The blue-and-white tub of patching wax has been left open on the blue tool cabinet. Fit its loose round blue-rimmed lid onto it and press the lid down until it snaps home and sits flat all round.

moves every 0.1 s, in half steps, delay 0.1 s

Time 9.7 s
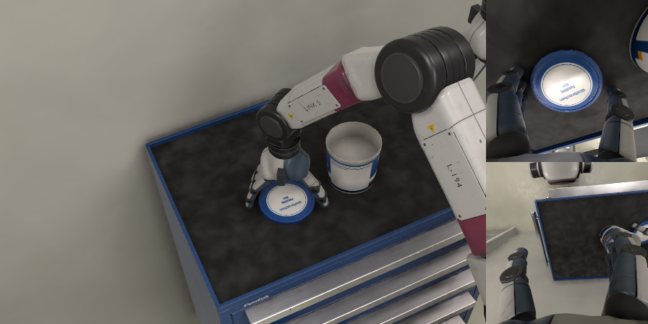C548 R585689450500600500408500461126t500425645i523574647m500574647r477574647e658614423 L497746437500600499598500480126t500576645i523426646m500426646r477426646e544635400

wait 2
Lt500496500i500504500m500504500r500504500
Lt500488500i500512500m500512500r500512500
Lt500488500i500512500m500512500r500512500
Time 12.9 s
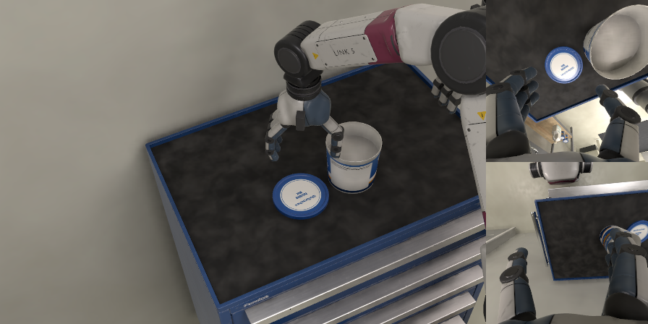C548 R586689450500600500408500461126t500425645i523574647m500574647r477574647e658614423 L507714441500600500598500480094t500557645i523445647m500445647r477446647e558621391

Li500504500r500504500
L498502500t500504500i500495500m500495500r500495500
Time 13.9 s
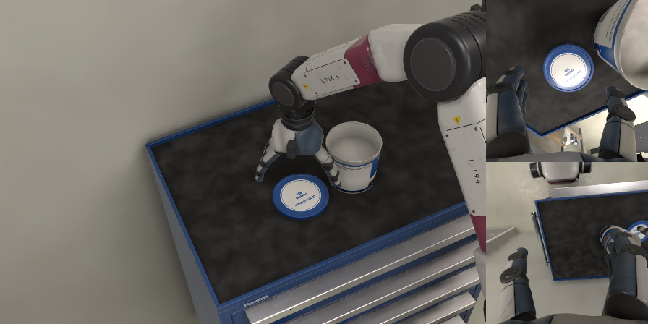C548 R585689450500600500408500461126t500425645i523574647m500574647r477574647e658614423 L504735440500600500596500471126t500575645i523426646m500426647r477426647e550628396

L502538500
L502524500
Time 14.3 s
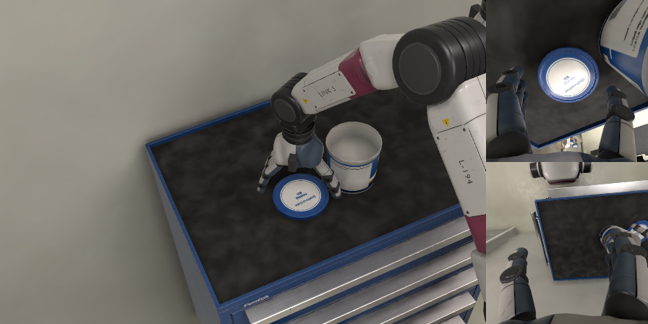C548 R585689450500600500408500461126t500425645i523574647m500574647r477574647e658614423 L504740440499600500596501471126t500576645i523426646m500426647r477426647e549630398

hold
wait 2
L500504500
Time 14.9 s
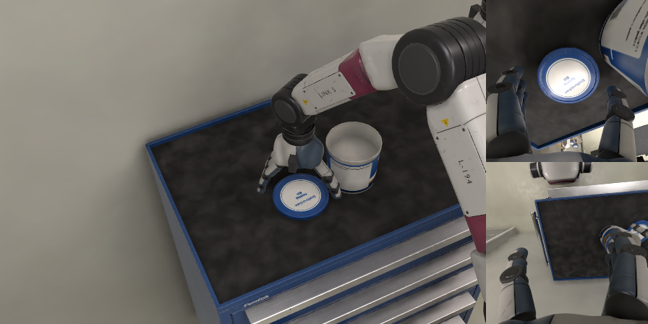C548 R585689450500600500408500461126t500425645i523574647m500574647r477574647e658614423 L504741440499600500596501471126t500576645i523426646m500426647r477426647e549631398

L502508500
L502508500
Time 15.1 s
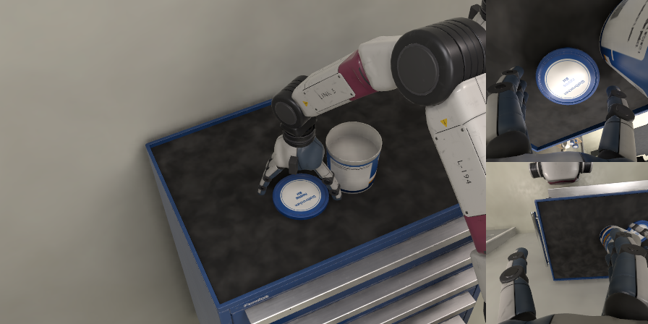C548 R585689450500600500408500461126t500425645i523574647m500574647r477574647e658614423 L504742440500600500595500470126t500576645i523426646m500426647r477426647e548631399

L502510500
L502510500
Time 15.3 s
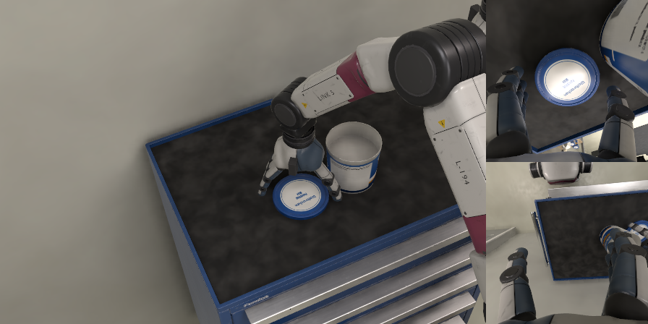C548 R585689450500600500408500461126t500425645i523574647m500574647r477574647e658614423 L505743440500600500595500470126t500576645i523426646m500426647r477426647e548632399

L500510500
L500510500
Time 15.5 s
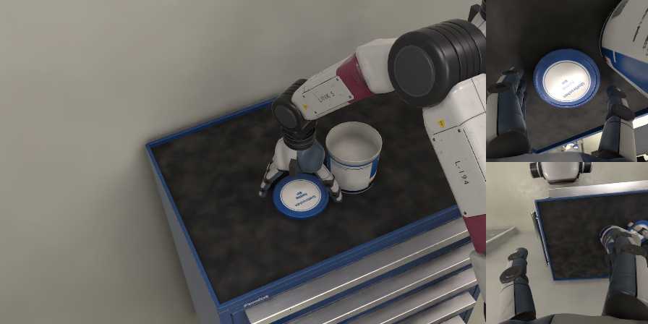C548 R585689450500600500408500461126t500425645i523574647m500574647r477574647e658614423 L505744440500600500595500470126t500576645i523426646m500426647r477426647e547632399

L500510500
L500510500
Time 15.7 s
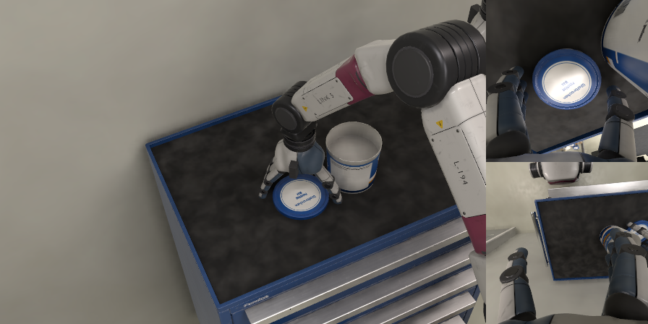C548 R585689450500600500408500461126t500425645i523574647m500574647r477574647e658614423 L505745440500600500595500470126t500576645i523426646m500426647r477426647e547633400

L500510500
L500510500
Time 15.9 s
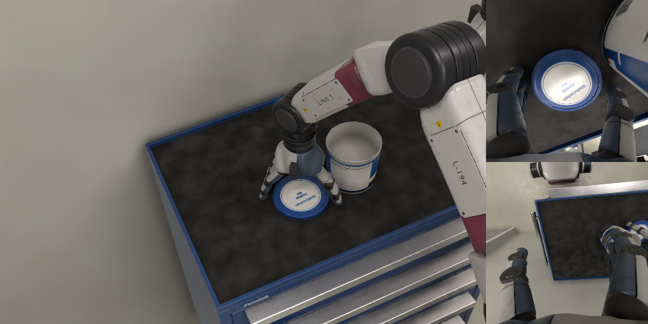C548 R585689450500600500408500461126t500425645i523574647m500574647r477574647e658614423 L505746440500600500595500470126t500576645i523426646m500426647r477426647e547633400

L500500500
hold
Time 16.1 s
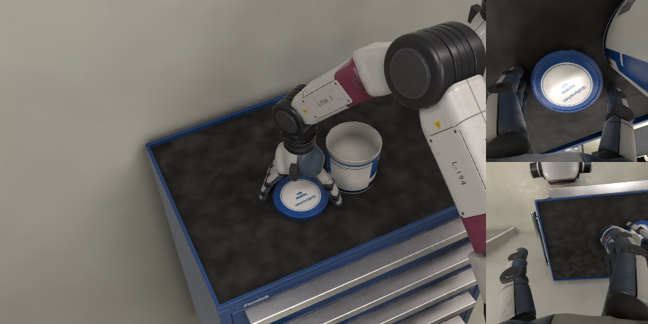C548 R585689450500600500408500461126t500425645i523574647m500574647r477574647e658614423 L505746440500600500595500470126t500576645i523425646m500426647r477425647e547633400

hold
hold
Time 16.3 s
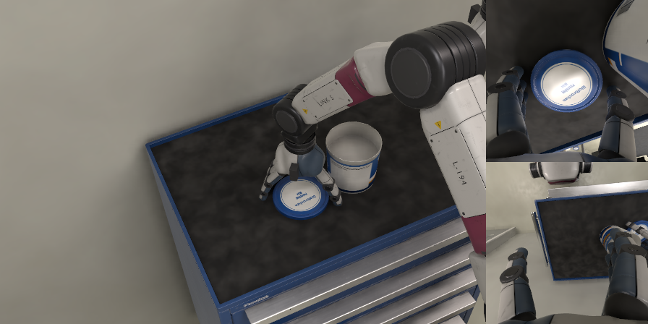C548 R585689450500600500408500461126t500425645i523574647m500574647r477574647e658614423 L505746440500600500595500470126t500576645i523425646m500426647r477425647e547633400

hold
hold
Lt500499500i500501500m500501500r500501500
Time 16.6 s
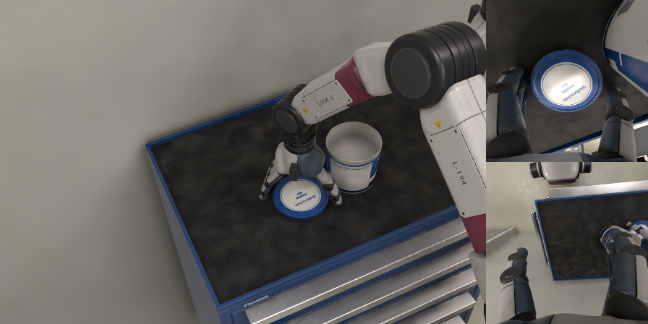C548 R585689450500600500408500461126t500425645i523574647m500574647r477574647e658614423 L505746440500600500595500470126t500576645i523426646m500426647r477426647e547633400

Lt500490500i500510500m500509500r500510500
Lt500488500i500512500m500512500r500512500
Lt500489500i500512500m500511500r500511500
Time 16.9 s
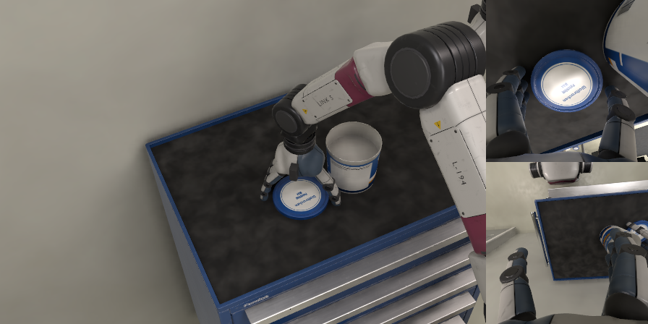C548 R585689450500600500408500461126t500425645i523574647m500574647r477574647e658614423 L505746440500600500595500470115t500567645i523436647m500435647r477435647e547633400

Lt500491500i500511500m500511500r500511500
Lt500502501i500499500m500501501r500499500
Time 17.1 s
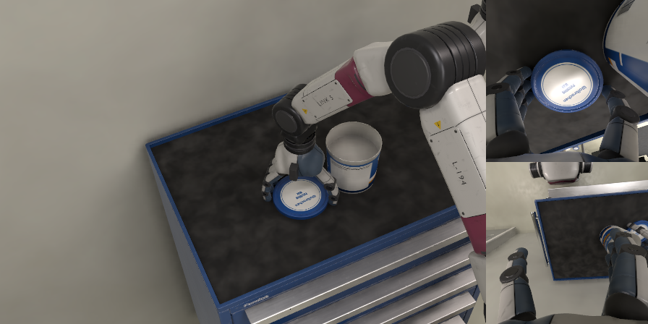C548 R585689450500600500408500461126t500425645i523574647m500574647r477574647e658614423 L505746440500600500595500470113t500567644i523439646m500436646r477439647e547633400

Lt500498502i500499500m500502501r500499500
Lt500494503i500499501m500503502
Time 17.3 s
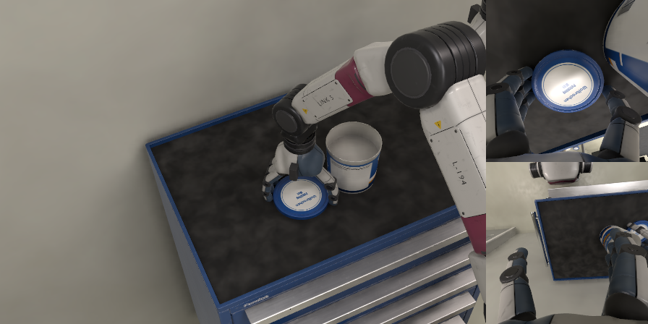C548 R585689450500600500408500461126t500425645i523574647m500574647r477574647e658614423 L505746440500600500595500470116t500569645i523438647m500435647r477437647e547633400

Lt500494502i500502501m500503501r500501501
Lt500493501i500505501m500505501r500504501
Lm500506501
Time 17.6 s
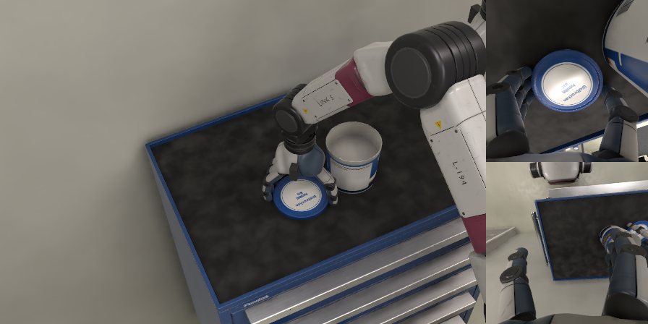C548 R585689450500600500408500461126t500425645i523574647m500574647r477574647e658614423 L505746440500600500595500470114t500567646i523439647m500435647r477438647e547633400

hold
L500498500
L498490498t500494501
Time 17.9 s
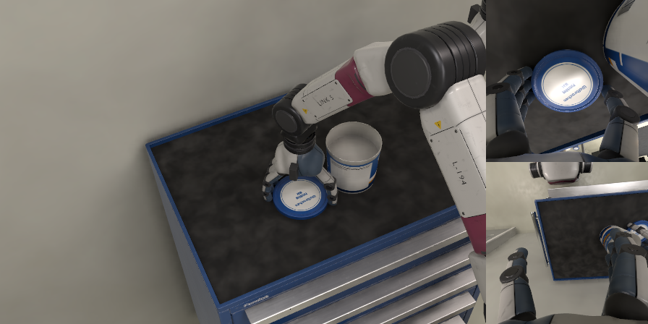C548 R585689450500600500408500461126t500425645i523574647m500574647r477574647e658614423 L505746440500600500595500470113t500567645i523439647m500435647r477439647e547633400

L496476497
L494462497
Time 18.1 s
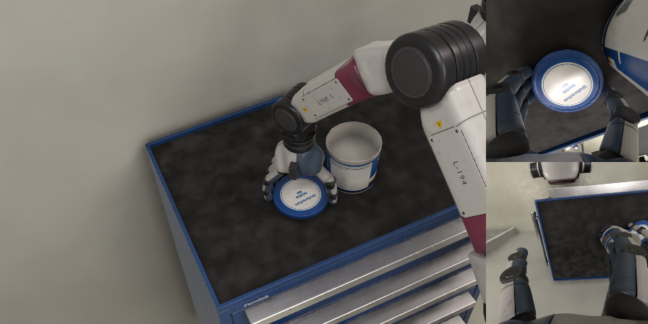C548 R585689450500600500408500461126t500425645i523574647m500574647r477574647e658614423 L504742439500600500595500470113t500567645i523439647m500435647r477439647e547632399

L492446497
L490432497
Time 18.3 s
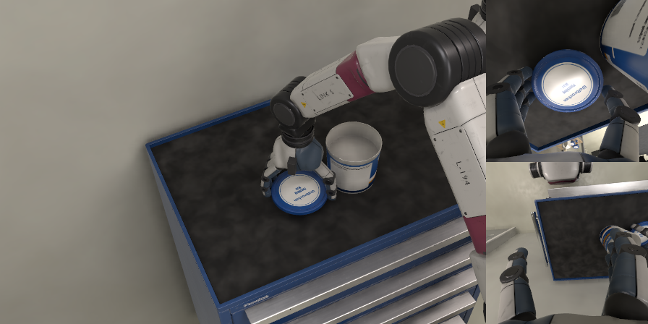C548 R585689450500600500408500461126t500425645i523574647m500574647r477574647e658614423 L503736439500600500595500470113t500567645i523439647m500435647r477439647e548629397

L490420497
L492416497
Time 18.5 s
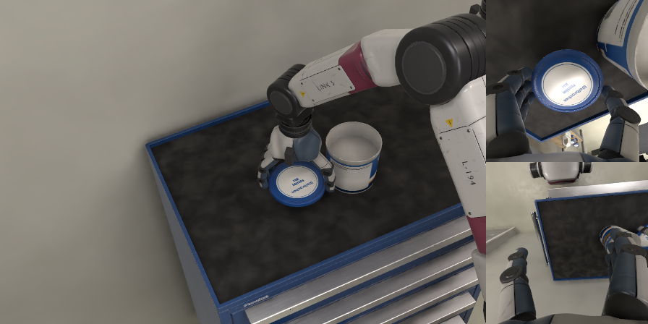C548 R585689450500600500408500461126t500425645i523574647m500574647r477574647e658614423 L502729439500600500595500470113t500567645i523439647m500435647r477439647e550626394

L508420503
L527432512
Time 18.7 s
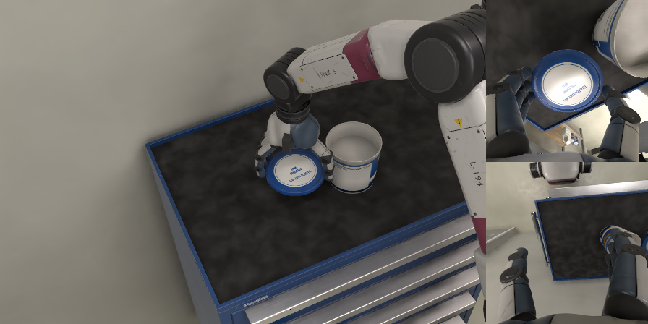C548 R585689450500600500408500461126t500425645i523574647m500574647r477574647e658614423 L503720439500600500595500470113t500567645i523439647m500435647r477439647e552622391

L542454520
L547480523500498500500
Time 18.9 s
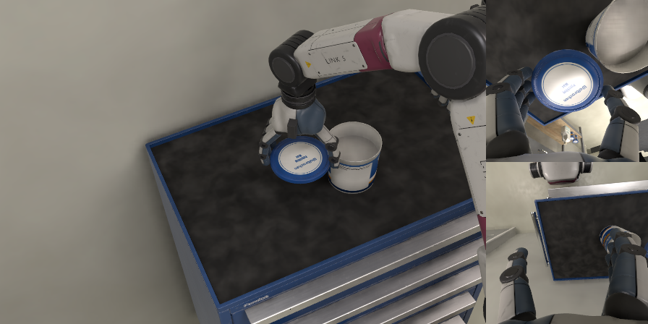C548 R585689450500600500408500461126t500425645i523574647m500574647r477574647e658614423 L507715441500600500595500470113t500567645i523439647m500435647r477439647e557620390

L540496518
L529502512
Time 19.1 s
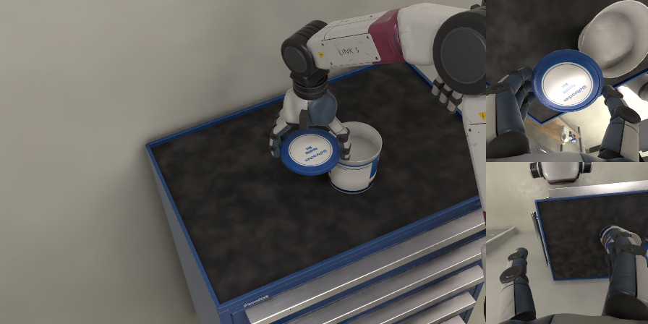C548 R585689450500600500408500461126t500425645i523574647m500574647r477574647e658614423 L512714443500600500596500471113t500567645i523439647m500435647r477439647e560620391

L515502508
hold
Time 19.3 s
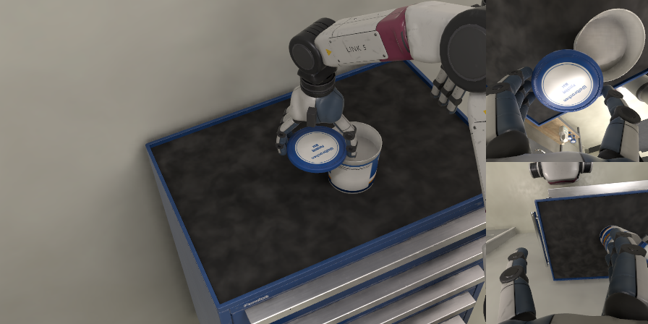C548 R585689450500600500408500461126t500425645i523574647m500574647r477574647e658614423 L514715444500600500596500471113t500567645i523439647m500435647r477439647e561620391

L502500500
hold
hold
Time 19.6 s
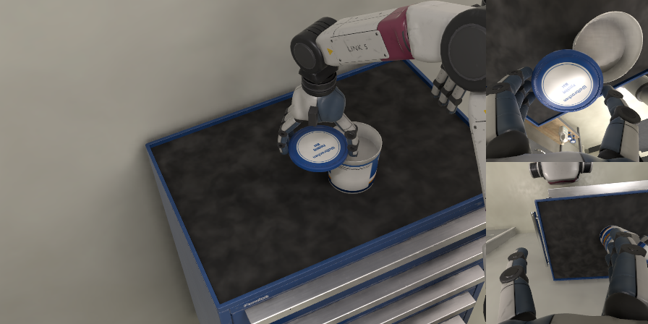C548 R585689450500600500408500461126t500425645i523574647m500574647r477574647e658614423 L514714444500600500596500471113t500567645i523439647m500435647r477439647e561620391

L508500503
L517502509
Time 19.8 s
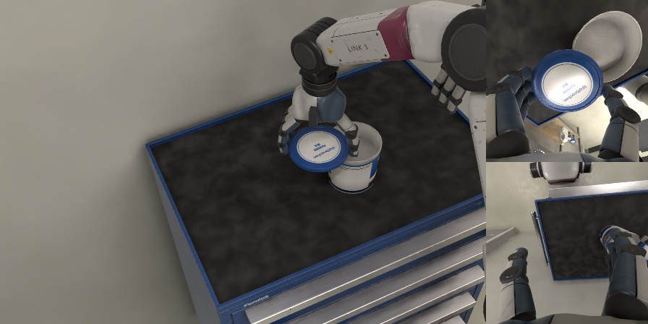C548 R585689450500600500408500461126t500425645i523574647m500574647r477574647e658614423 L514714444500600500596500471113t500567645i523439647m500435647r477439647e562620391

L530502514
L542502518
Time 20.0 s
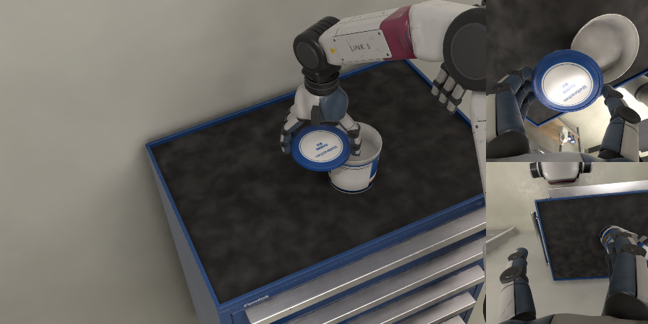C548 R585689450500600500408500461126t500425645i523574647m500574647r477574647e658614423 L517715446500600500596500471113t500567645i523439647m500435647r477439647e563620392

L549502521
L555502524
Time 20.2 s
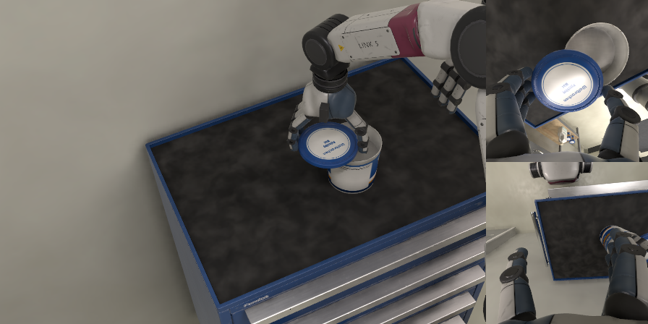C548 R585689450500600500408500461126t500425645i523574647m500574647r477574647e658614423 L521715447500600500596500471113t500567645i523439647m500435647r477439647e567620392

L551504524e518500503
L540506520e506500501
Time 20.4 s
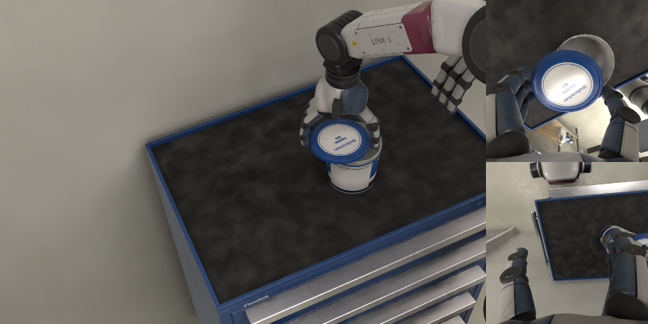C548 R585689450500600500408500461126t500425645i523574647m500574647r477574647e658614423 L527715450500600500596500471113t500567645i523439647m500435647r477439647e570620393

L525510512
L513512506
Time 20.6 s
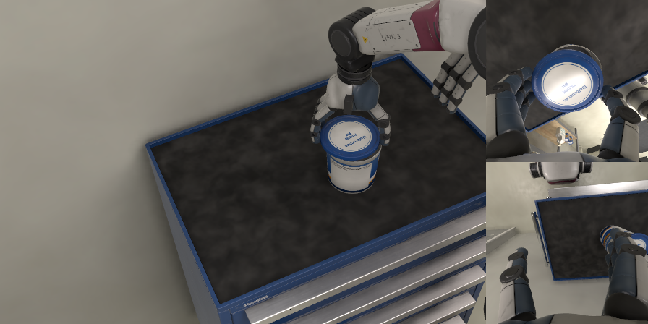C548 R585689450500600500408500461126t500425645i523574647m500574647r477574647e658614423 L531716452500600500596500471113t500567645i523439647m500435647r477439647e570621393

L506512503
L500514500
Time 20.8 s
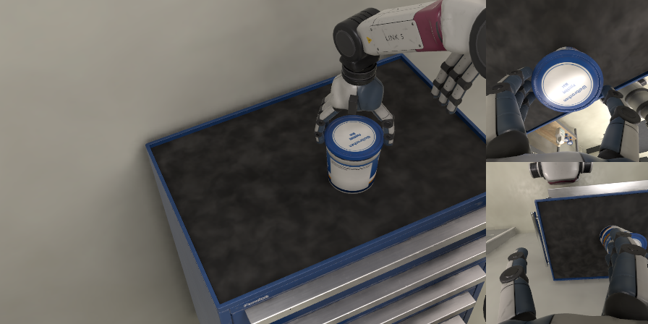C548 R585689450500600500408500461126t500425645i523574647m500574647r477574647e658614423 L532718452500600500596500471113t500567645i523439647m500435647r477439647e570621394

L500514500
L502510500
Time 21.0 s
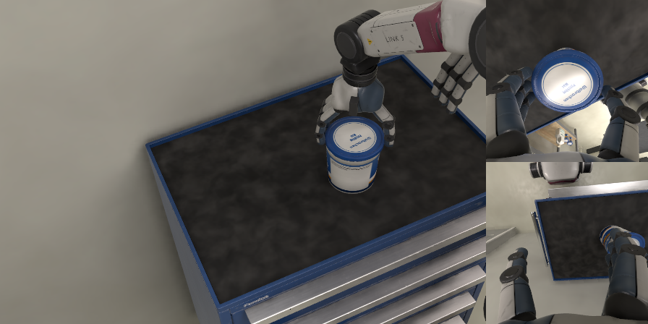C548 R585689450500600500408500461126t500425645i523574647m500574647r477574647e658614423 L532719452500600500596500471113t500567645i523439647m500435647r477439647e570621394

L502506502
L500506502m500507501r500501500
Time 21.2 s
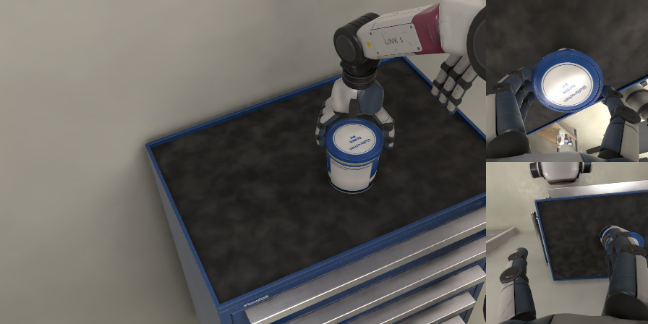C548 R585689450500600500408500461126t500425645i523574647m500574647r477574647e658614423 L532720452500600500596500471113t500566645i523439647m500435647r477439647e570622394

L498506502
L496506499
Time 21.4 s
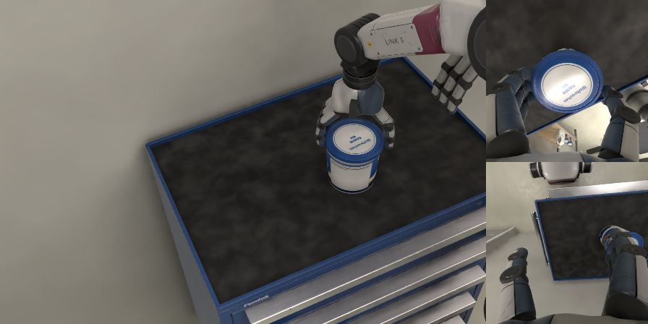C548 R585689450500600500408500461126t500425645i523574647m500574647r477574647e658614423 L532720452500600500596501471113t500567645i523439647m500436647r477439647e570622395

L496506497
L499502496
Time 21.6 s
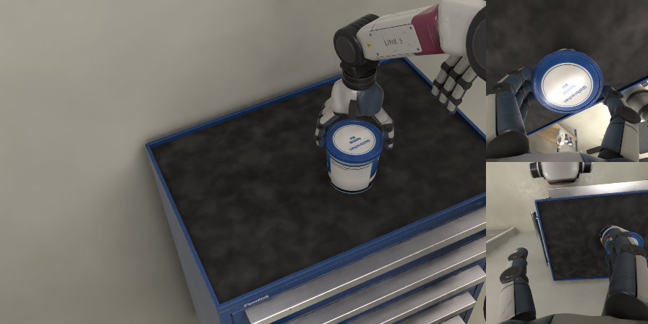C548 R585689450500600500408500461126t500425645i523574647m500574647r477574647e658614423 L532721452500600500596500471113t500567645i523439647m500436647r477439647e569622395

L503502496
L505502497
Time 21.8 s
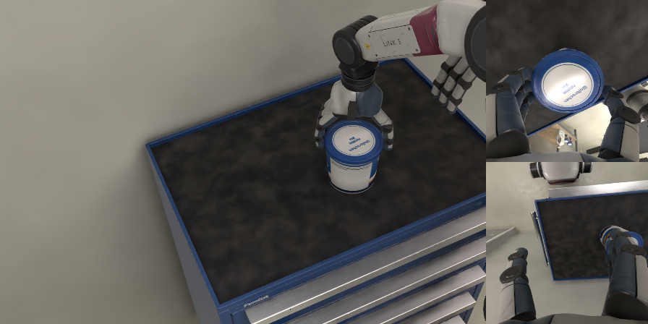C548 R585689450500600500408500461126t500425645i523574647m500574647r477574647e658614423 L532721452500600500596500471113t500567645i523439647m500436647r477439647e569622395

L504502501
L504502503
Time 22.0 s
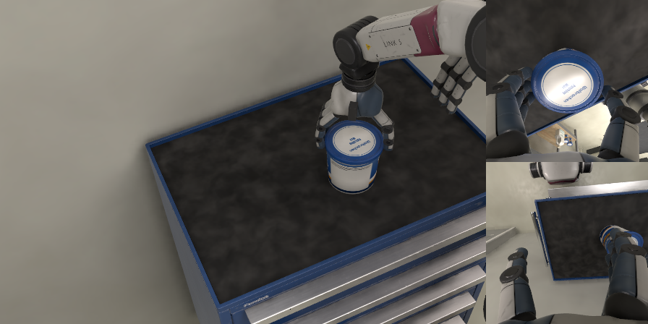C548 R585689450500600500408500461126t500425645i523574647m500574647r477574647e658614423 L532721452500600500596500471113t500567645i523439647m500436646r477439647e570622395

L502502502
L500502502i500502500r500502500
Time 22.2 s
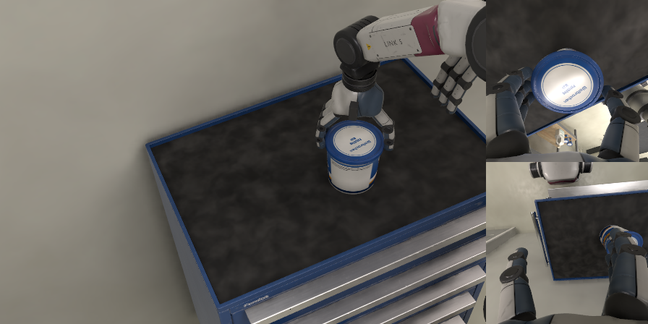C548 R585689450500600500408500461126t500425645i523574647m500574647r477574647e658614423 L532721452500600500596500471113t500567645i523439647m500436646r477439647e570622395

L498500500
hold
hold
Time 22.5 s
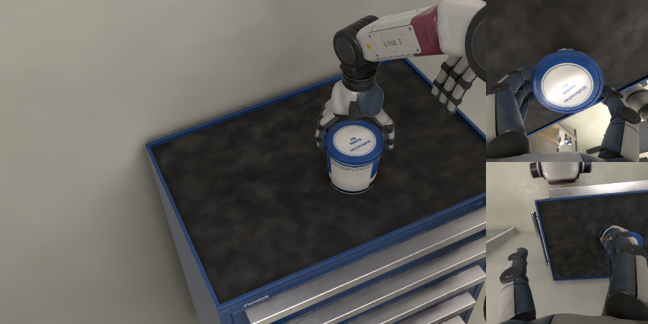C548 R585689450500600500408500461126t500425645i523574647m500574647r477574647e658614423 L532721452500600500596500471113t500567645i523439647m500436646r477440647e570622395

hold
L500502500t500484503i500507501m500511502r500506501
Lt500472503i500514502m500517503r500513502
L500504500t500465502i500517502m500521503r500516502
hold
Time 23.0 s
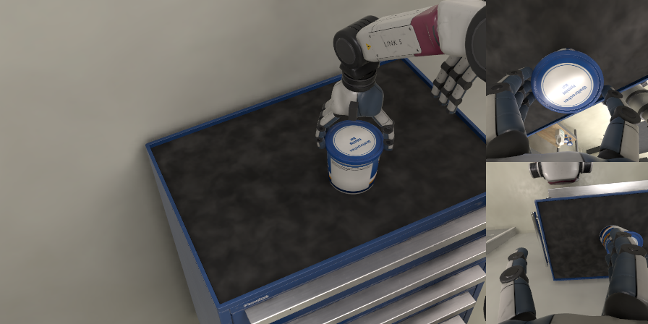C548 R585689450500600500408500461126t500425645i523574647m500574647r477574647e658614423 L532721452500600500596500471111t500566645i523440647m500436647r477441647e570622395

L500506502t500464501i500518501m500522502r500517501
L500510502500500500500
L500514502
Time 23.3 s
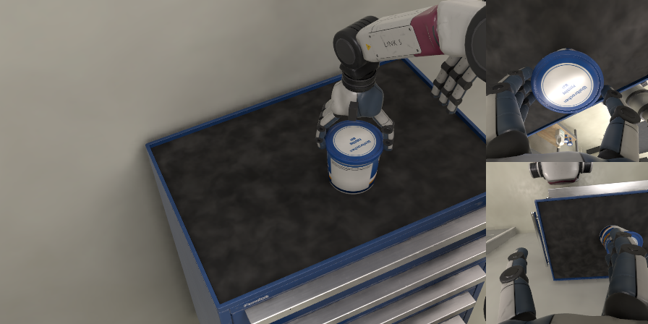C548 R585689450500600500408500461126t500425645i523574647m500574647r477574647e658614423 L532721452500600500596500471111t500565645i523441647m500437647r477441647e569622395

L500518500
L500520500
